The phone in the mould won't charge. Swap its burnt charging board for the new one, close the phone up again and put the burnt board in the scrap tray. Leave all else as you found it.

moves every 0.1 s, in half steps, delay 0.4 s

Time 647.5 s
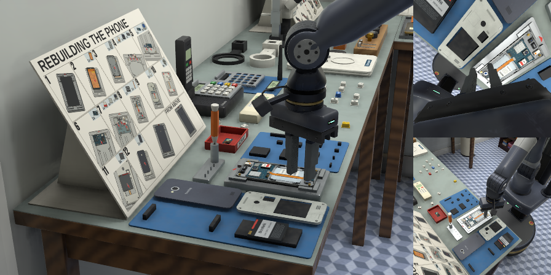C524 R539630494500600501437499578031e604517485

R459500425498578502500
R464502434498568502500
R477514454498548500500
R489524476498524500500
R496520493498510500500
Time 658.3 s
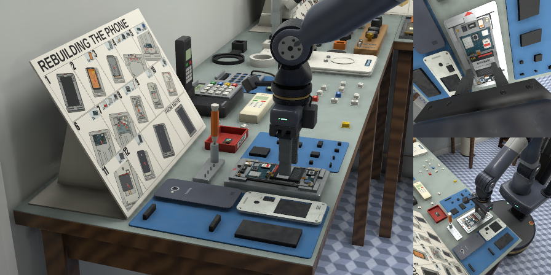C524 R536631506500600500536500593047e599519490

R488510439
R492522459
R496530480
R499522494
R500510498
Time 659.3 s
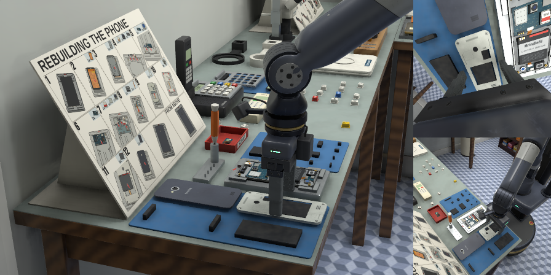C524 R531636483500600501536499593078e594521481

R500508500
R500508500
R500506500
R500506500
R500504500
hold
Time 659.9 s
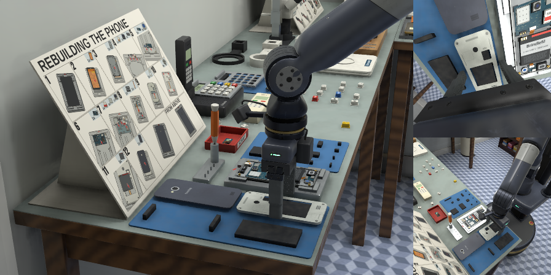C524 R531637483500600501536499593078e593521481

hold
R502500502498500500484
hold
hold
hold
hold
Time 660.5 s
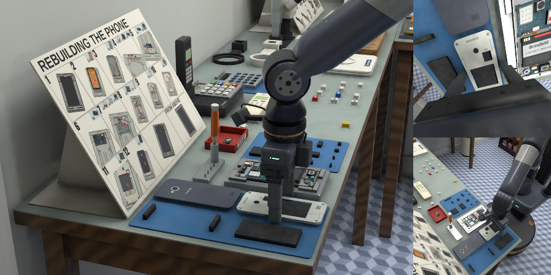C524 R531639483500600501536499593078e592522481

hold
R500498500500500500490
hold
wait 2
R503478505
R504460511
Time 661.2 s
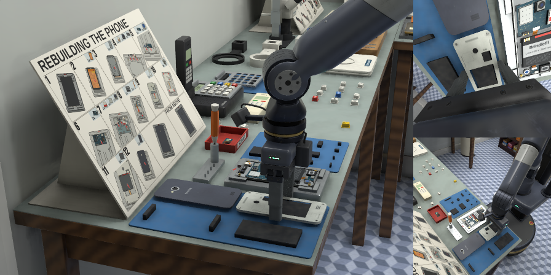C524 R531639483500600500536500593069e592522481

R505460536
R506470562
R506484580
R505492587
R506498582
R505502568
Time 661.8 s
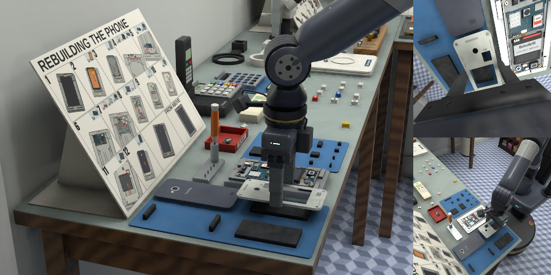C524 R531633486500600500536500593069e596520482

R505510546
R503518526
R502516512
R501510504
hold
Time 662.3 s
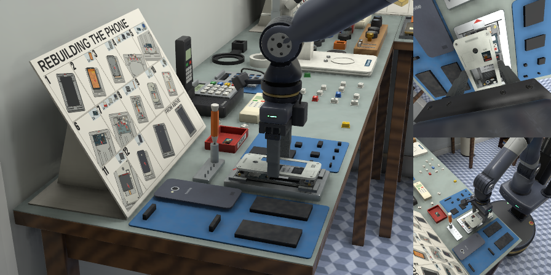C524 R532631507500600499536501593069e597520490

R502502500
hold
hold
hold
R500500498
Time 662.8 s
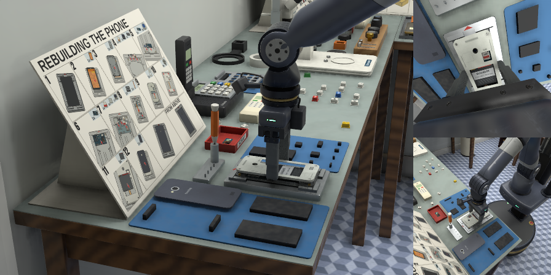C524 R532634511500600500536500593069e595522492

R500502498
hold
R502502500
R502502500
R502502500
hold
R502500502
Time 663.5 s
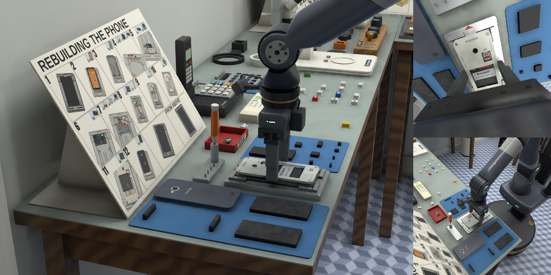C524 R532635510500600500536500593069e594522492

hold
hold
hold
R502500500500500500514
R502500500500500500507
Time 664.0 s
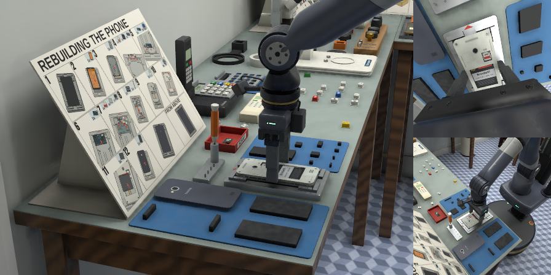C524 R532635510500600500536500593069e594522492

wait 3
R500496502
R500492502
R502486500
R502488500
R502494500
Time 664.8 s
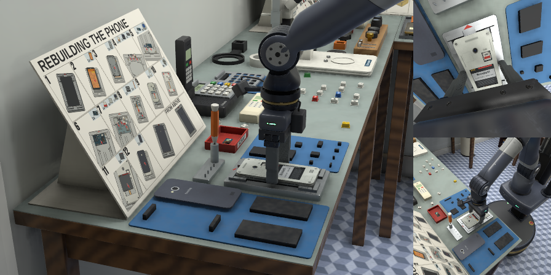C524 R532636510500600500536500593076e594522492

hold
R500498500500500502489
hold
R502498500500500500500
hold
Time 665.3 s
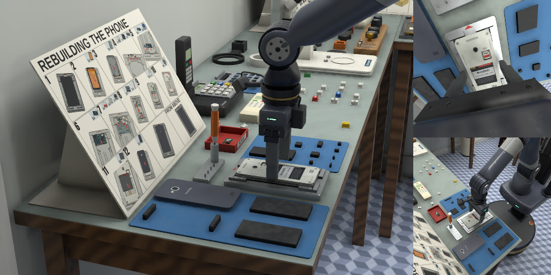C524 R532633511500600500536500593076e595521492

hold
R502500502500500500489
hold
hold
R500500500
hold
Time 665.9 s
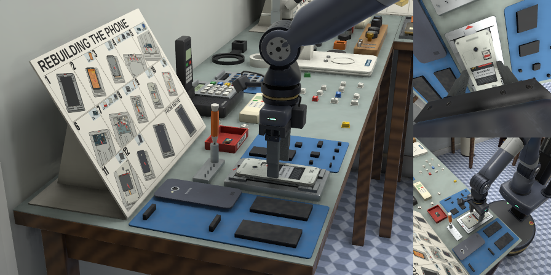C524 R532633510500600500536500593065e595521492

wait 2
R502500500
R502502500
R500504502
R500506502
R500506500
R502508500
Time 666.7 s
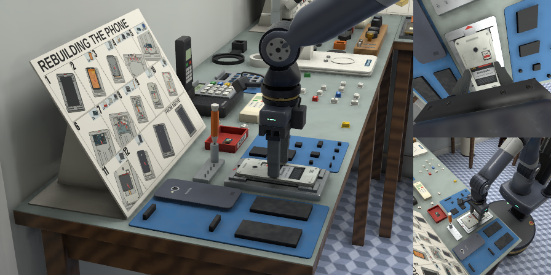C524 R532634510500600500536500593054e595521492

R502508500
R502510500
hold
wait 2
R500488500
R498468500500494500497
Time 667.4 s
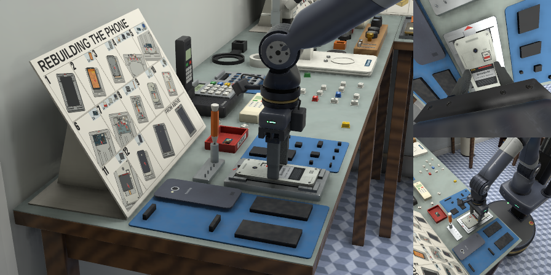C524 R532635511500600500536500593054e594522492

R491464504500466500500
R485474507500436500500
R480486510500420500500
R480490512500416500496
R478492513500416500500
R478492511500416500497
R478492511500416500500
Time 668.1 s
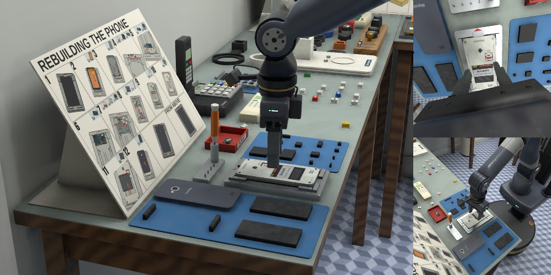C524 R530629511500600500512500599051e596521492

R478492513500416500500
R478492513500416500500
R478490513500416502495
R480490512500416502500
R480492512500416500500
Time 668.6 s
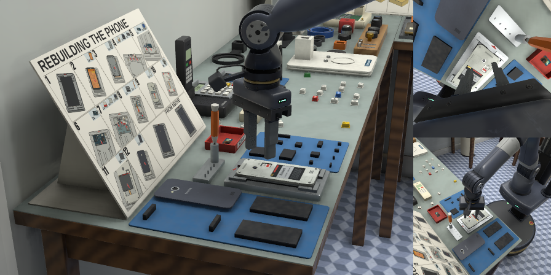C524 R524627514500600500438500578044e592523493

R478492513500416500500
R476490513500416500495
R478490513500416502500
R480492514500420502500
R478494521500442500500
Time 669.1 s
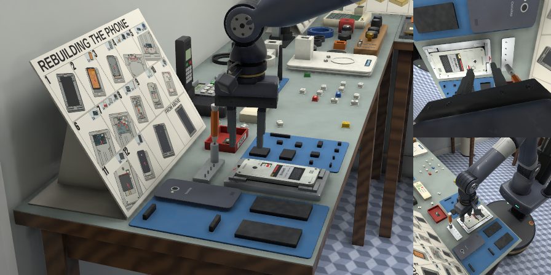C524 R517625518500600500401500510039e588526495

R471494530500466500500
R470496534500484500500
R474498532
R479498527
R486498523
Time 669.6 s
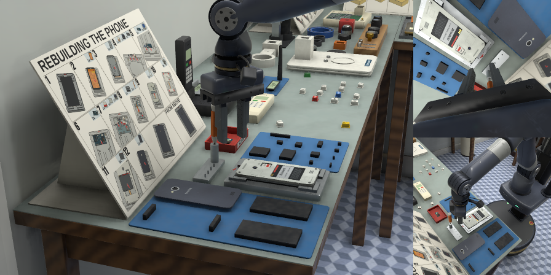C524 R511623522500600500418500443034e584529497

R494498513
hold
hold
hold
hold
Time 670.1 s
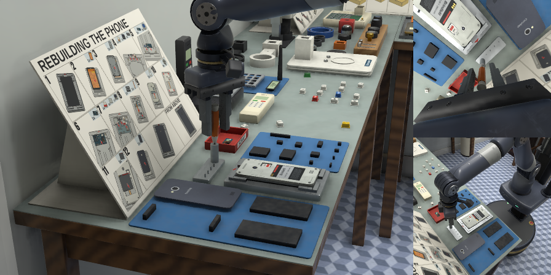C524 R504622530500600500422500437034e578535501

R502498500500500502466
hold
hold
hold
hold
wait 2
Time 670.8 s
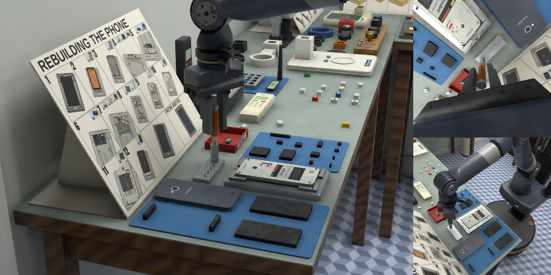C524 R504622530500600500422500437021e578535502

hold
R500478500
R500456500
R504440497500498500500
R513438493500494500500
R543458481500476500500
R573486469500460500500
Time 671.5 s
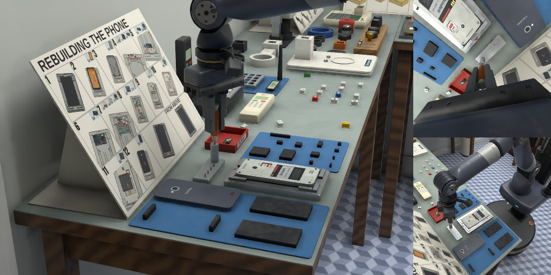C524 R504621530500600500422500437014e579535501

R571514470500460500500
R553532477500470498500
R530536488500482498500
R513526495
R504516499
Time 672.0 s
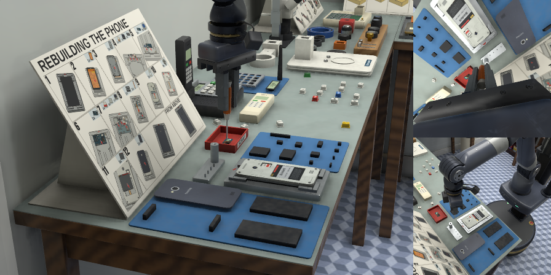C524 R512610526499600500434500425014e588526497

hold
hold
hold
R502500502
R504504501
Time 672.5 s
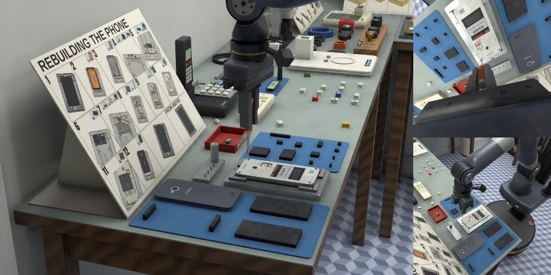C524 R519617523500600500446500416014e592524496

R504506501
R502504500
R502504500
R502506500
hold
R502506500
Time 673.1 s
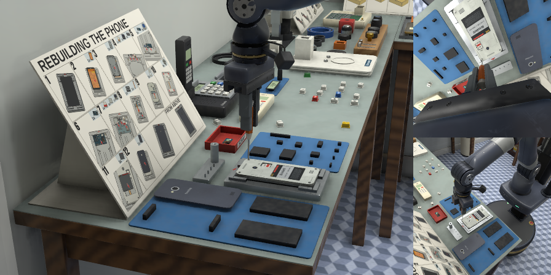C524 R520618523500600500446500416014e592524496

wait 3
R502506500500508500500
R502506500500546500500
R502506500500588500500
R500506500500608500500
R500506498500612500500
